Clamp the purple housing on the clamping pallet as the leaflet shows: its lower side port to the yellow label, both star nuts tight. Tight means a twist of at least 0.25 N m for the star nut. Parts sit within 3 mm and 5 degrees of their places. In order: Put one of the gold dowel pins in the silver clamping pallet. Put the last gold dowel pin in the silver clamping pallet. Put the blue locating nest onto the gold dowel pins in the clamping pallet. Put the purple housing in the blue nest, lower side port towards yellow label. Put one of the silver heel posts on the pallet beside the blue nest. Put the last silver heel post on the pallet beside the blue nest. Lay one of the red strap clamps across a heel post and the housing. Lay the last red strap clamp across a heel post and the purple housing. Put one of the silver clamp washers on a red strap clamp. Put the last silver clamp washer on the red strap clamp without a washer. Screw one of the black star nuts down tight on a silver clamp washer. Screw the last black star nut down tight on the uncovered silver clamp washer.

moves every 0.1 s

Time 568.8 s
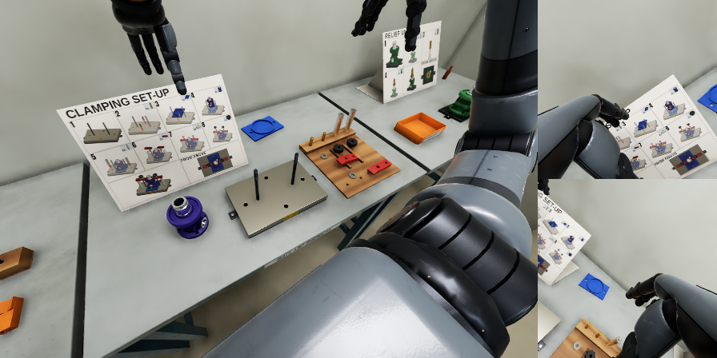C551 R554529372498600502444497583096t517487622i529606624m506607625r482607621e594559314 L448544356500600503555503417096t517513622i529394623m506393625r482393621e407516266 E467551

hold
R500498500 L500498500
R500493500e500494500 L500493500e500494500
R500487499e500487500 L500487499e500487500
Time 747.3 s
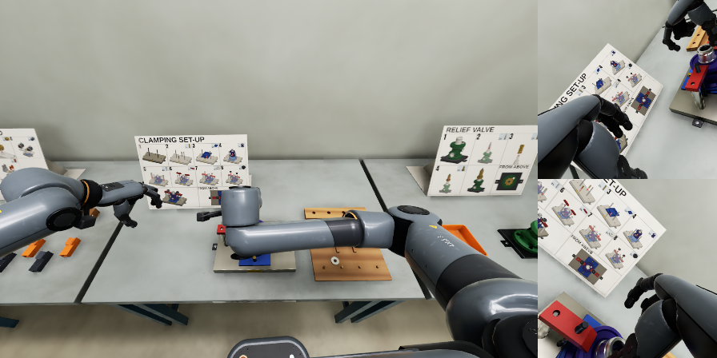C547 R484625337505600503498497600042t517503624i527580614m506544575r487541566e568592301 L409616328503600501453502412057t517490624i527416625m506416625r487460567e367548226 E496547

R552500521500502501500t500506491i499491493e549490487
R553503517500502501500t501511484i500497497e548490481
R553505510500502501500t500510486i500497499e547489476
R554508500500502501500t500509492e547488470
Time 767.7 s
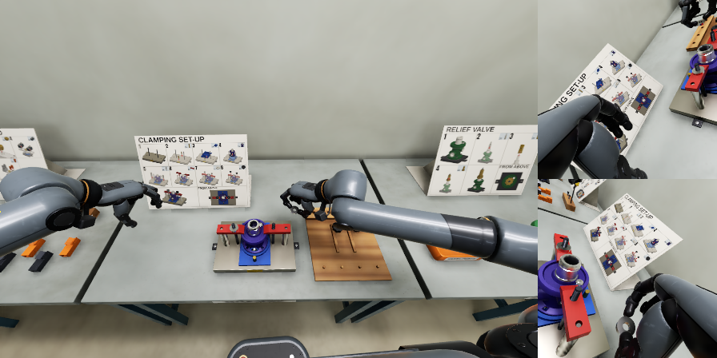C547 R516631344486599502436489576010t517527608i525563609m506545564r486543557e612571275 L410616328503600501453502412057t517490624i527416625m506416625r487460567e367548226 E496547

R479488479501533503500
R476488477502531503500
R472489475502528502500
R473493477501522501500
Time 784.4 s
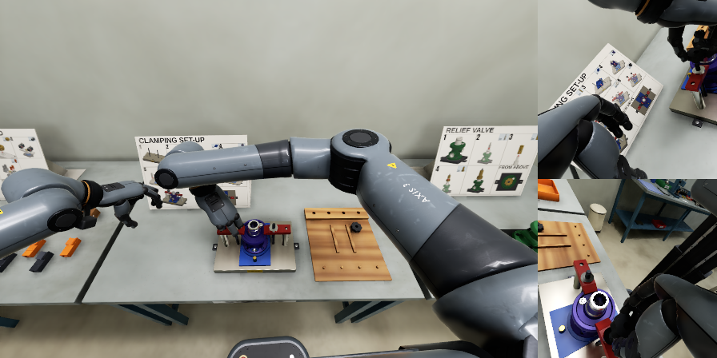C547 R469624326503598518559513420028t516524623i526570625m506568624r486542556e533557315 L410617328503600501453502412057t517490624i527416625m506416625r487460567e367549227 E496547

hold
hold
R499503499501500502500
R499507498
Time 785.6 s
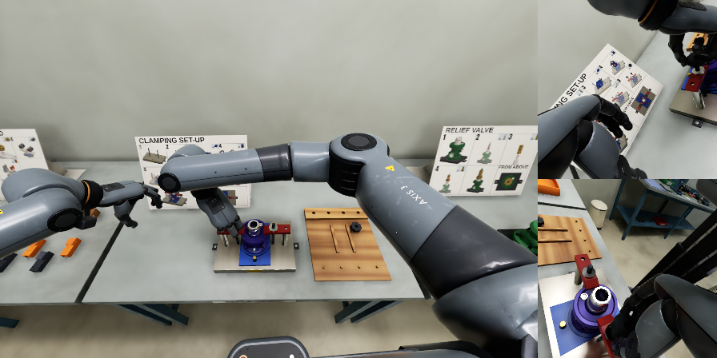C547 R468627327501598518559514421028t516524623i526570625m506569624r486542556e533558315 L410617328503600501453502412057t517490624i527416625m506416625r487460567e367549227 E496547

R500502505494500500500e493496500
R500504505490500500500e490494499
R500504505489500500500e489500498
R499503503490500500500
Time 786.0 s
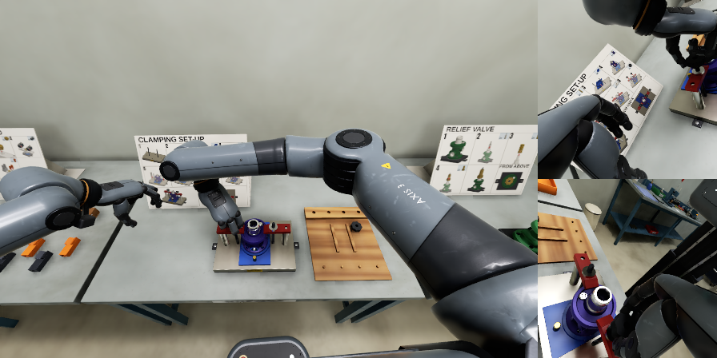C547 R469627328501600505559504419028t516524623i526570625m506569624r486542556e530556314 L410616328503600501453502412057t517490624i527416625m506416625r487460567e367549226 E496547

R500504502493500500500
R500504501496500500500
hold
hold
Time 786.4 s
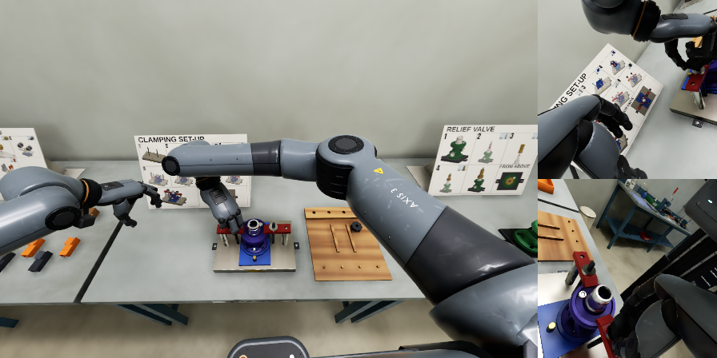C547 R469628328501600498559498419028t516524623i526570625m506569624r486542556e528558313 L410616328503600501453502412057t517490624i527416625m506416625r487460567e367549226 E496547

R500500500
hold
hold
R500502501
R500503501
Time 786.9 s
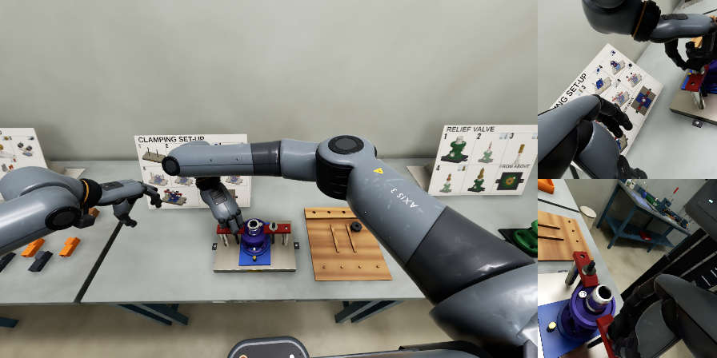C547 R469628328501600498559498419028t516524623i526570625m506569624r486542556e528558313 L410616328503600501453502412057t517490624i527416625m506416625r487460567e367549226 E496547

R500503500
R500502500500501500500
R500501501500508500500
R500501501500515500500
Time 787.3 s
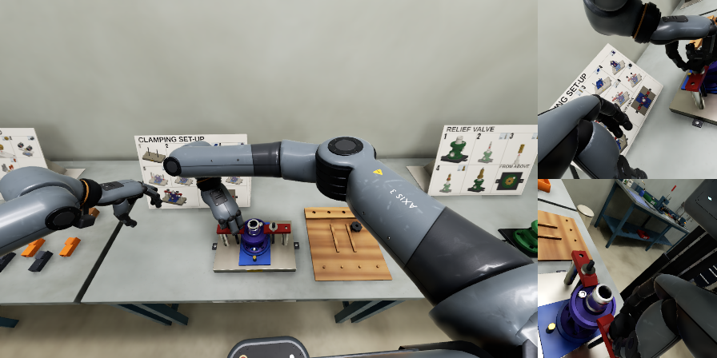C547 R469629328501600498555498416028t516524623i526570625m506569624r486542556e529559314 L410616328503600501453502412057t517490624i527416625m506416625r487460567e367549226 E496547

R500501501501518501500
R500501501501518501500
R499501501500518500500e510499502
R499501501500517500500
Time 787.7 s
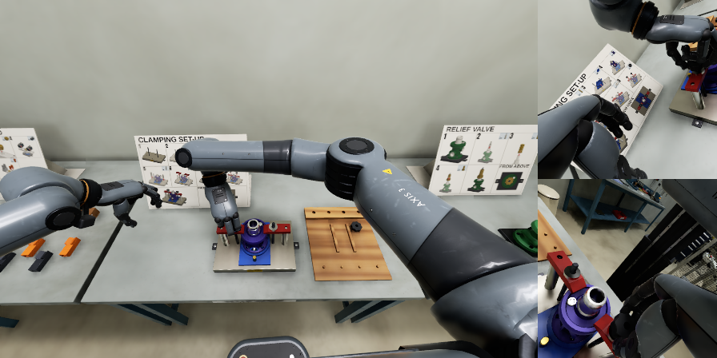C547 R468629328501600498530498405028t516524623i526570625m506569624r486542556e533560315 L410616328503600501453502412057t517490624i527416625m506416625r487460567e367549227 E496547

R499501501500511500500
hold
hold
R499501499499500500500t503516496i499489498m500494499
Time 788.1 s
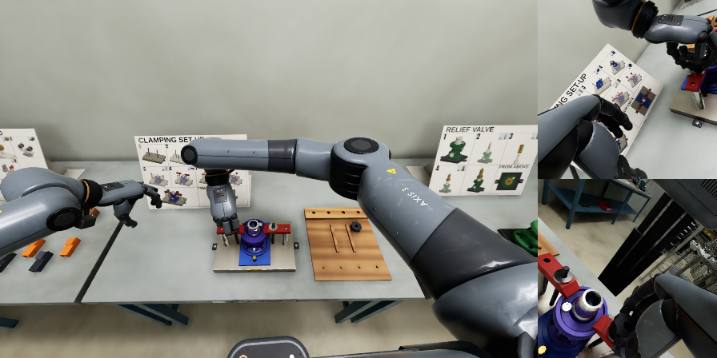C547 R468629328501600498521498402028t516524623i526570625m506569624r486542556e535560315 L410616328503600501453502412057t517490624i527416625m506416625r487460567e367549227 E496547

R500502497499500499500t501506499i500496499m500498499
R500502495t500499500i500501500m500501500
R501502492i500502500m500502500
R502502488t500500499i500503500m500503500
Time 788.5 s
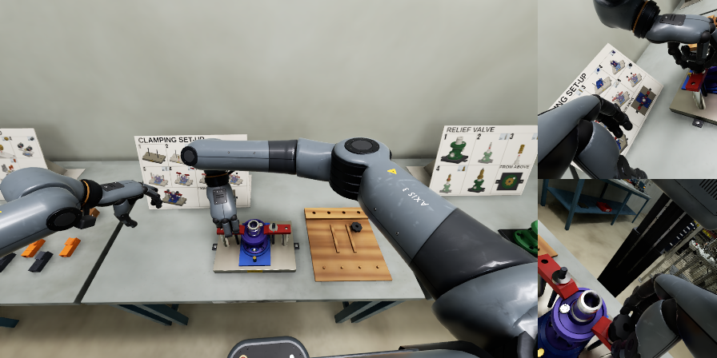C547 R468630326501600497521497402034t516519624i526570625m506569624r486542556e536561315 L410616328503600501453502412057t517490624i527416625m506416625r487460567e367549226 E496547

R503501487t500501499i500504500m500503500
R503502485t500501499i501506500m500506500r500499502
R503502484t501500500i501510500m500511500r500499505
R503502484t502498500i501514500m500515500r500499505
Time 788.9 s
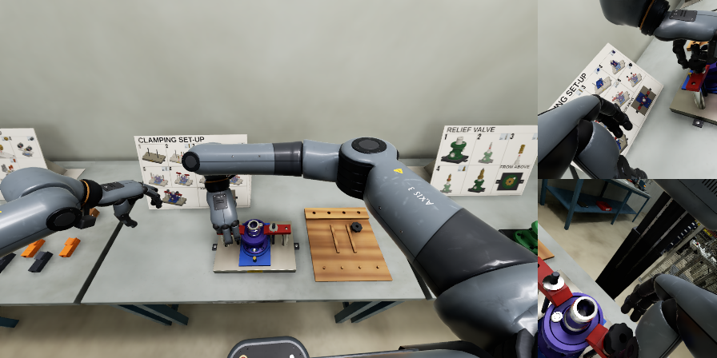C547 R469630322501600498520498402056t515504623i526577625m506576624r487541558e539561315 L410616328503600501453502412057t517490624i527416625m506416625r487460567e367549226 E496547

R505502485t502496500i502516500m500517500r500499506
R510502485t502492500i502517500m500518500r500499505e510497502
R515502485t503489498i501514500m500518500r500499504e515497502
R516501482t503491497i501510499m500515500r500500503
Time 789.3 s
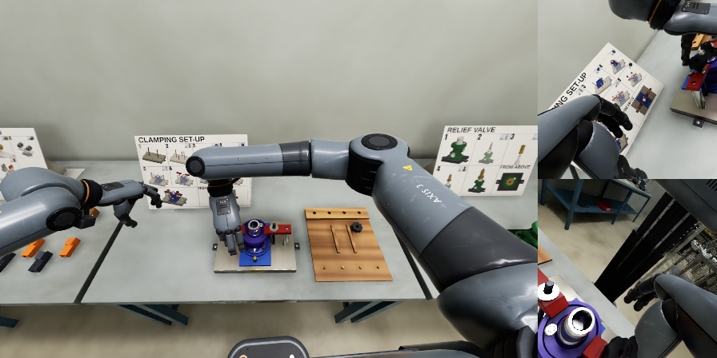C547 R473630318501600498521498402096t517486621i528599625m506598624r487540565e544559316 L410616328503600501453502412057t517490624i527416625m506416625r487460567e368549226 E496547

R514502480i501507498
R506501480t500501500
R499500481t498505502
R490500483t496507503
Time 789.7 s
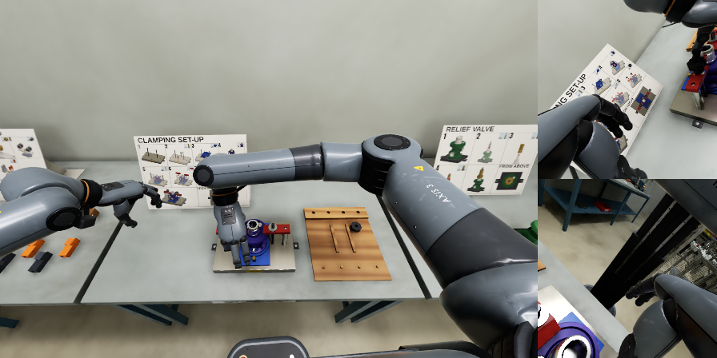C547 R475630312502600498520497402096t523481619i529606623m506607624r487540567e548560316 L409616328503600501453502412057t517490624i527416625m506416625r487460567e367549226 E496547

R484500486t494509503
R481499491t492510503 L498500499
R478500498t487509502 L497500499500499500500
R479501507t485503500 L496501499
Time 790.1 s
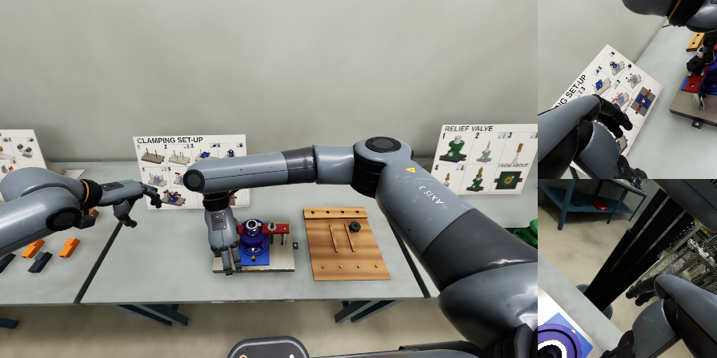C547 R469630309501600497519497402093t525497624i529606623m506607624r487540567e543561316 L409615328502600501454502411057t517490624i527416625m506416625r487460567e366549227 E496547

R484501514t486496498e481499498
R494501519t490493498e488497499
R505501519t495494498 L502500503
R512500514t502494499 L504499502
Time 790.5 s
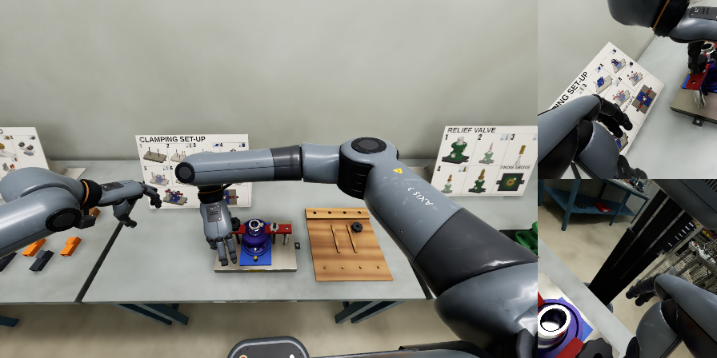C547 R467630315502600497521496402096t509494622i529606623m506607624r487540567e539561315 L410616328503600501454502411057t517490624i527416625m506416625r487460567e368549226 E496547

R515500510t507493499
R517500504t509494500 L501500499500501500500
R519500497t511499501
R518500490t512504502
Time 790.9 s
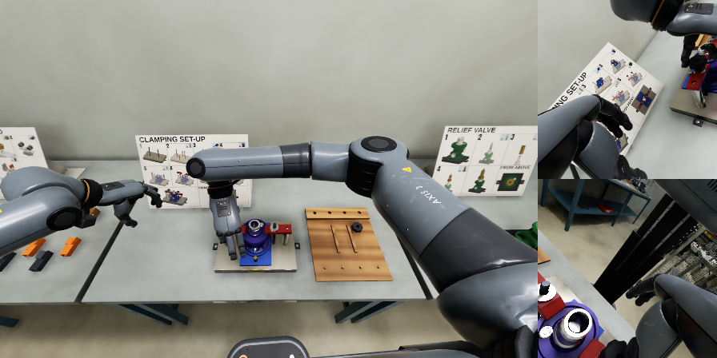C547 R473630318502600497521497402096t513482619i529606623m506607624r487540567e545560316 L410616328503600501453502412057t517490624i527416625m506416625r487460567e368548226 E496547

R514501484t510509503 L503498498
R506500480t505511503
R498499480t501510503e503499500
R490500485t498508503e495498500 L497500499
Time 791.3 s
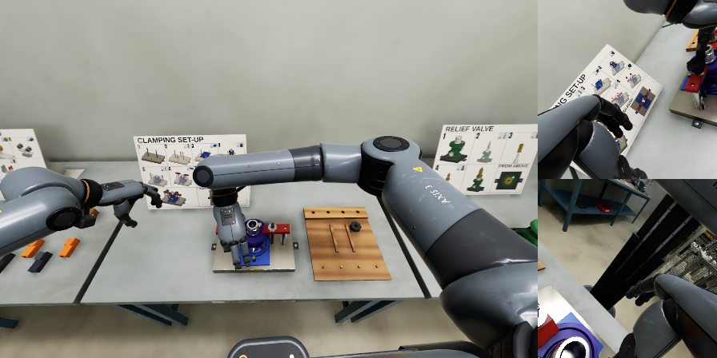C547 R475631311501600497521497402096t524492622i529606623m506607624r487540567e548561316 L410616328502600501453502412057t517490624i527416625m506416625r487460567e366549227 E496547

R486501490t497505502e488499500 L497501500
R484501495t495501500 L499501500500499500500
R484500501t495495498 L500500500
R486499507t495491497
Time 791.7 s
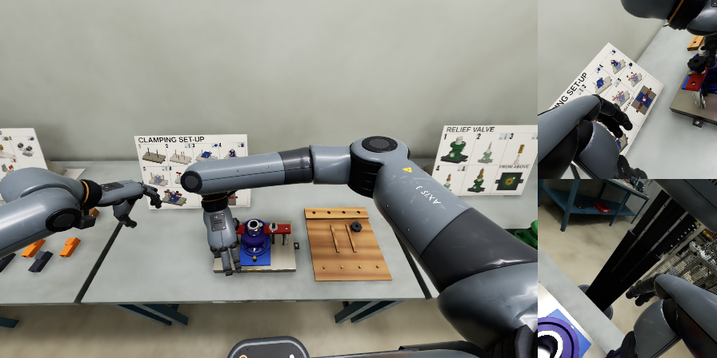C547 R469631309502600497521496402090t522500624i529606623m506607624r487540567e543561316 L409616328503600501454502411057t517490624i527416625m506416625r487460567e367549226 E496547

R490499512t494486496
R495500511t496483495 L500500502
R499500507t499485495
R502500504 L502500502500501500500
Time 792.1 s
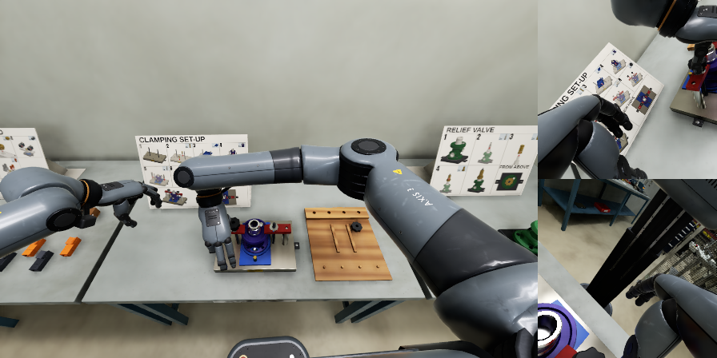C547 R466631312502600497521496402096t514488621i529606623m506607624r487540567e539561315 L410616328503600501454502411057t517490624i527416625m506416625r487460567e368549226 E496547

Rt503495498 L502500500
Rt504498500
Rt505501501
R502499501500501500500t506503502
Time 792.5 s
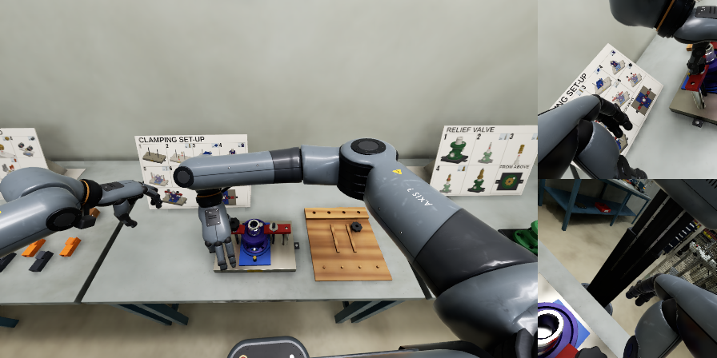C547 R466631312502600497522496402096t514486620i529606623m506607624r487540567e539561316 L410616328503600501453502412057t517490624i527416625m506416625r487460567e367549226 E496547

Rt506505503
R503500501t506506503
R503500501t507507503
hold
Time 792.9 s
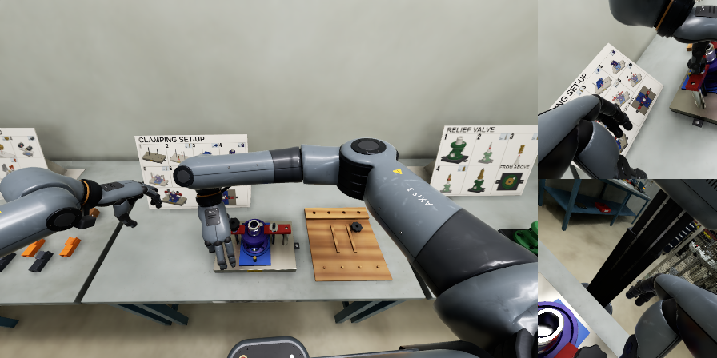C547 R466631312501600497522497402096t515489622i529606623m506607624r487540567e539561315 L410616328503600501453502412057t517490624i527416625m506416625r487460567e367549226 E496547

hold
Rt507504501
hold
hold
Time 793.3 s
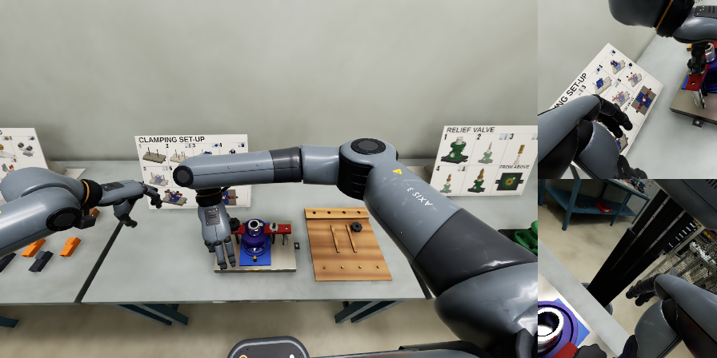C547 R466631312501600497522497402096t516491623i529606623m506607624r487540567e539561315 L410616328503600501453502412057t517490624i527416625m506416625r487460567e368549226 E496547

Rt507502500
Rt507501500
Rt507500499
R504500504t507500500
R506500511
